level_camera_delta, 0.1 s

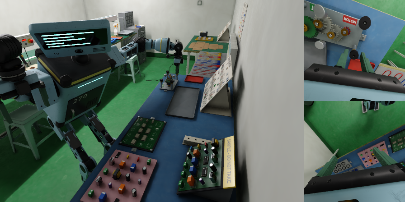R -421 337 525, 0 100 0, 59 0 81, 110. L 201 592 1490, 0 100 -1, 28 1 96, 36. Base. Camera 682, -1 51 86, 100 2 0

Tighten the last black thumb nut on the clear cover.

R500500500 L499500502499496500500 B500500500
